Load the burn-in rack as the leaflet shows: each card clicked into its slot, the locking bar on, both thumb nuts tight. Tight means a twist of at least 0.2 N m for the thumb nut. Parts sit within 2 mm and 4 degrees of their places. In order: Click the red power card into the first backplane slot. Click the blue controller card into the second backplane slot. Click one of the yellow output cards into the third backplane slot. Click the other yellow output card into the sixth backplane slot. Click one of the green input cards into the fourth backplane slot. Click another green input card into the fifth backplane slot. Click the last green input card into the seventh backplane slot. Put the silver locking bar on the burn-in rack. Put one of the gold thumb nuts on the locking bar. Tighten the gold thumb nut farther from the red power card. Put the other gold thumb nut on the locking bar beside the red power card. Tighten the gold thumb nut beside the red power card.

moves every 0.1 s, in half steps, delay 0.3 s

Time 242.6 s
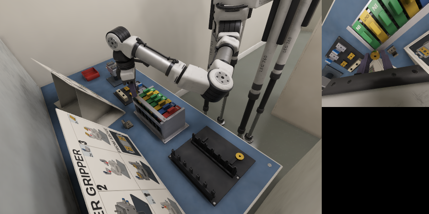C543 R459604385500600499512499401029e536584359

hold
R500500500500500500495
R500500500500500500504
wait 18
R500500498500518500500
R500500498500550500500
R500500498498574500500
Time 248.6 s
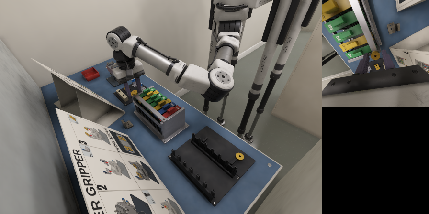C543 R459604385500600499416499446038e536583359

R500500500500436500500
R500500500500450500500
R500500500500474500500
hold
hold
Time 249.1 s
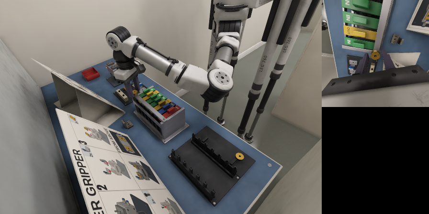C543 R459604386500600499458499409038e536584359

hold
hold
hold
hold
R500500500500500500462
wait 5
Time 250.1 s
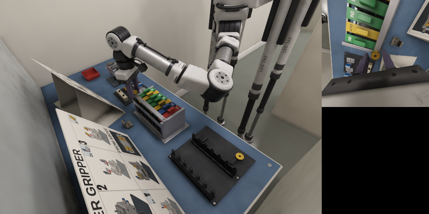C543 R459604386500600499464499407038e536584359

hold
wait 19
R500500498500506500500
R500500498500514500500
R500500500500520500500
R500500500500520500500
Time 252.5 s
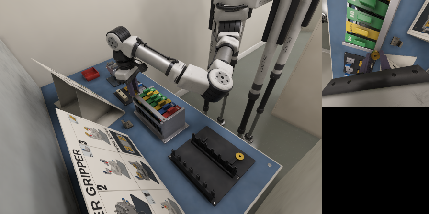C543 R459604386500600499464499407024e536584359

R500500500500516500500
R500500500500512500500
R500500500500510500500
R500500500500510500500
R500500500500510500500
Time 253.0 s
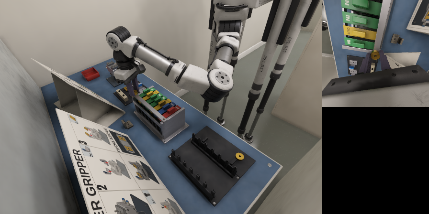C543 R459604386500600499452499412024e536584359

R500500500500510500500
R500500500500510500500
R500500500500510500500
R500500500500498500500
hold
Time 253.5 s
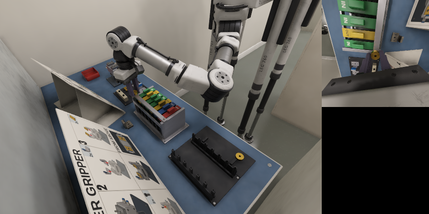C543 R459604386500600499446499416024e536584359

hold
hold
hold
R500500500500500500514
hold
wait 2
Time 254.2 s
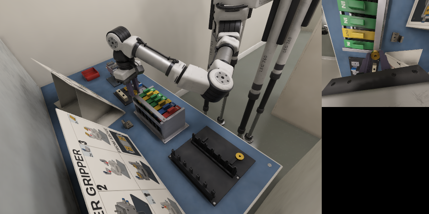C543 R459604386500600499446499416024e536584359

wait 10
R500496500500500500496
R500492500e502482496
R500484500e505470494
R502476500e505464494
R506464497500496500500e509454491
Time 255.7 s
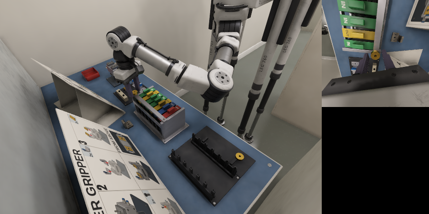C543 R459604386500600499446499416038e536584359

R515462492500494500500e521444488
R529470477500490500500e544440483
R544482466500486500500e567438479
R557494458502482500500e582444481
R561496454502482500500
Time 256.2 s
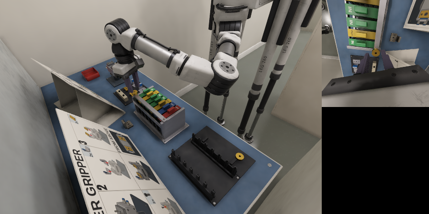C543 R460598385500600499448499415034e539573357

R563498456500482500500
R561500458500482500500e590428501
R561500456500482500500e594418506
R563500452500480500500e584458509
R561498454502482500500e575476512
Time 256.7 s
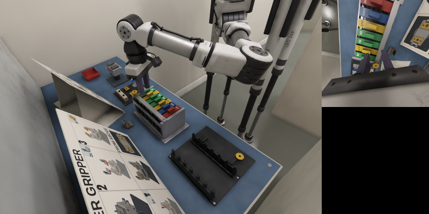C543 R474594375500600499461499408034e557563352

R561498452500482498500e575468514
R563498454500482500500
R563502454500480500500
R561504454500480500500e563504511
R561504454500482500500
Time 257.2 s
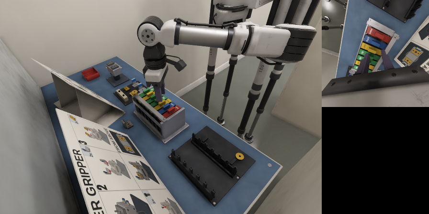C543 R490595363500600499477499403034e579550355

R563502456500482500500
R563504456500482498500e556504518
R561508456500482498500
R559510454500482500500
R561510454500482500500e550508519
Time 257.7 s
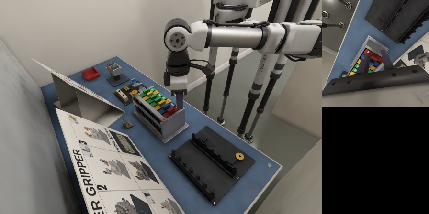C543 R507595351499600499494499400034e596551358

R563512454500482500500
R561512456500482500500
R559512458500480500500
R559512456500480500500e536504520
R559512456500482500500
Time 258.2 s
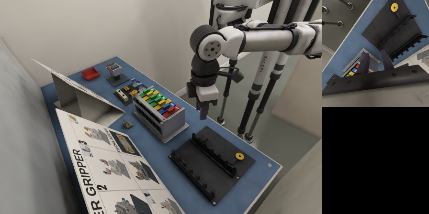C543 R523597340500600500511500401034e610553363

R559512454500482500500
R559514456500482500500
R559522456500482498500e526508517
R555534459500482498500
R541546470500488500500
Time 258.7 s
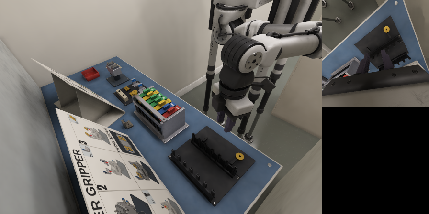C543 R539601328499600500527500404034e619556368

R526554481500494500500
R511554491
R502548496e504518500
R500540498
R500532500
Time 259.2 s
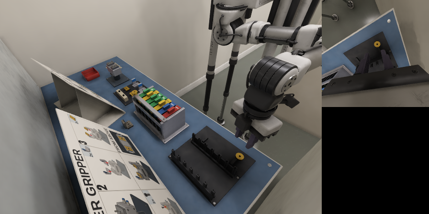C543 R551610319500600501539501408034e624562371

R500524500
R500514500
hold
hold
hold
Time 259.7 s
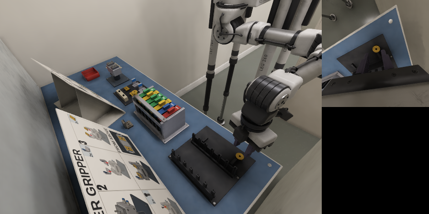C543 R551620319500600500539500408034e625566371

R500502498
R500506496498500500500
R498510496
R498512498
R500512498
R500512500
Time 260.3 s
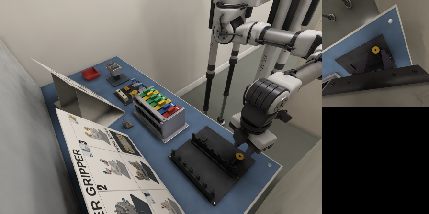C543 R552622318500600500539500408034e625567371

R500512500
R500512500
R502512498
R502512500
R500512500
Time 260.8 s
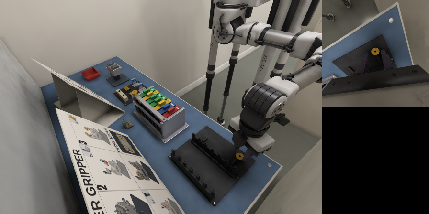C543 R551625318500600500539500408034e625569371

R500512500
R500512500
R502510500
R502510500
R500510500
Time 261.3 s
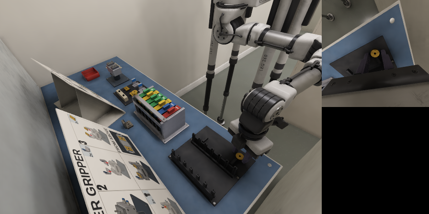C543 R552628318500600500539500408034e625570371

R500508502
R500506502
R500504500
hold
R500502500
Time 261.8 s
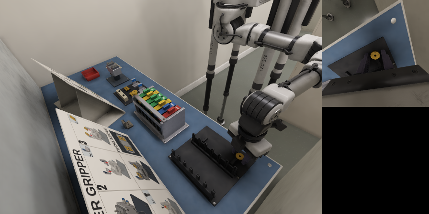C543 R552630318500600500539500408034e625572371

hold
hold
R500500500500500500467
hold
hold
hold
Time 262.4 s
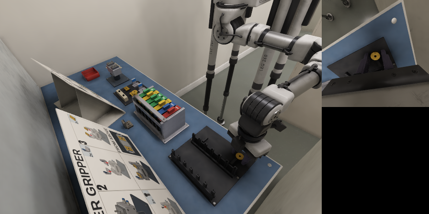C543 R552631318500600499539500408034e625572371

hold
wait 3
R500494500
R500488498
R500476498e500482500
R500462498
